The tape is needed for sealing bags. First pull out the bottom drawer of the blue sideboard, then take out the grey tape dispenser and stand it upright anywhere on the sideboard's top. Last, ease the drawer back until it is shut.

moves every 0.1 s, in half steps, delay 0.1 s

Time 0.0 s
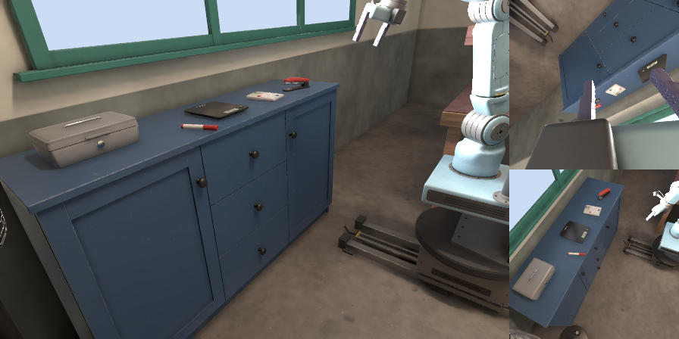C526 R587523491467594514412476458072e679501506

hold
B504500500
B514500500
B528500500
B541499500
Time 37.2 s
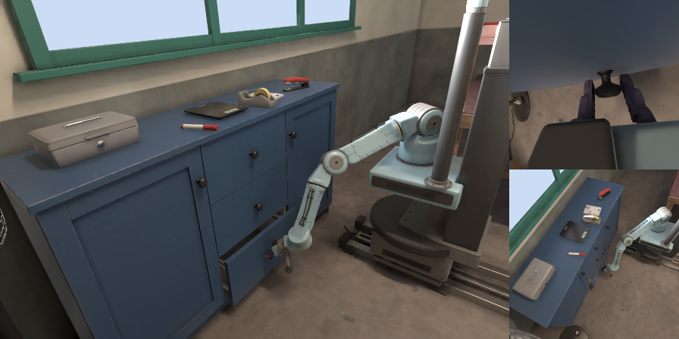C526 R493732503431568524561537571034e569634524

R472500526
R478498520
R484498516
R488498514
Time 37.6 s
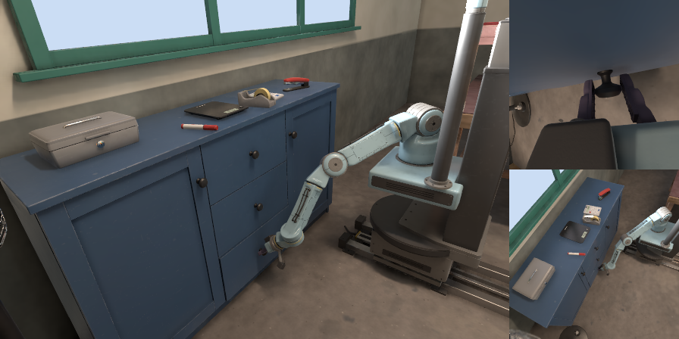C526 R488732508431568524561537571034e570637526

R494498508
hold
R496498506
hold
R496500506500500502515
R496498508500500502513
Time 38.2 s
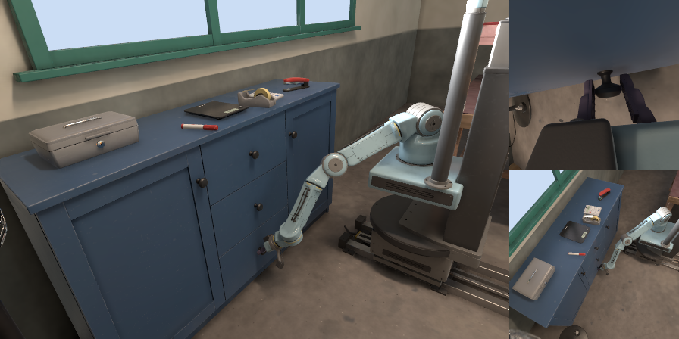C526 R487732508431568524560537571034e570638526

hold
R498502504
R502502500500502500525
R506496494
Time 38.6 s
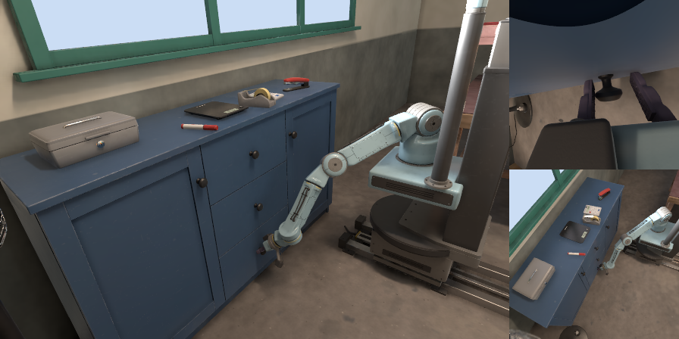C526 R487732509430567524560538571047e570637527

R514486486
R528474476500498498500
R544464471
R560456469498500496500
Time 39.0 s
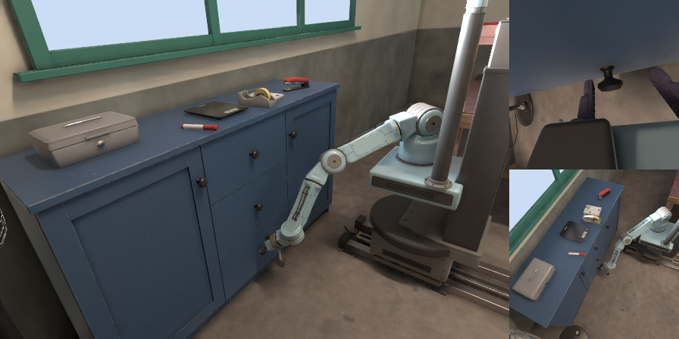C526 R491728505431568523560537571072e566628526

R569452467e482422500
R569452467500500496500
R564458469500500496500
R550466475
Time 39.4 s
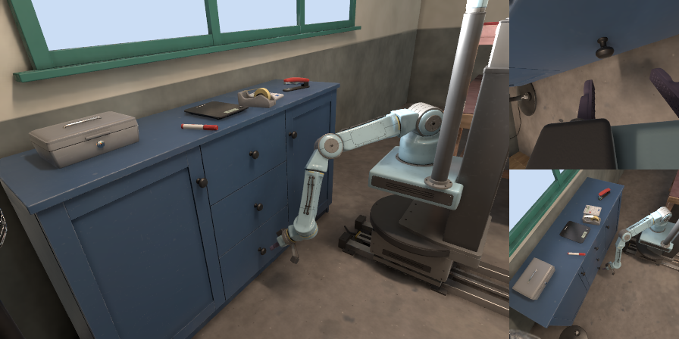C526 R505717498432570523561536570072e564612525

R534478483500500498500
R518490490
R506496496
hold
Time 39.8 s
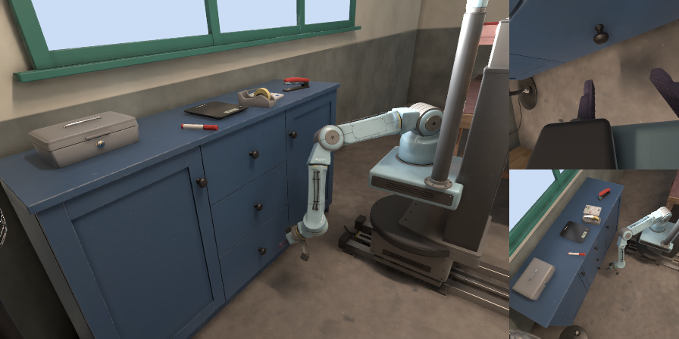C526 R511713495433571523562536570072e563607524

hold
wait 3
R502502498
hold
R500500500
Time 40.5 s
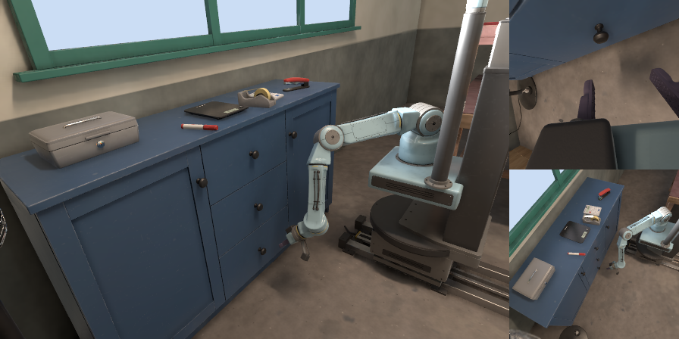C526 R512713495433571523562536570072e563608524

hold
hold
hold
hold
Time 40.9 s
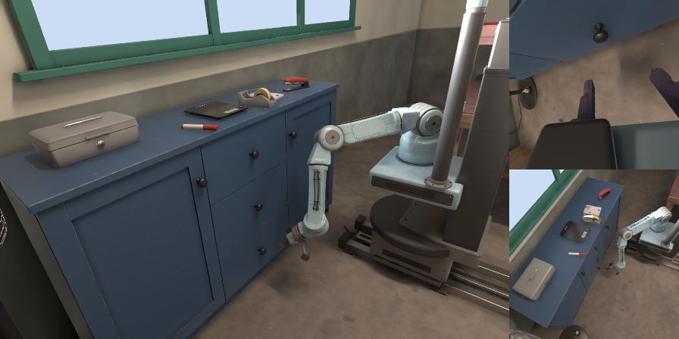C526 R512713495433571523562536570072e563608524

hold
hold
hold
hold
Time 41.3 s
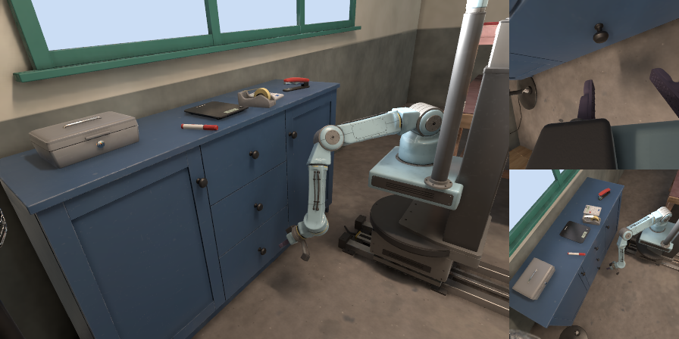C526 R512713495433571523562536570072e563608524

done
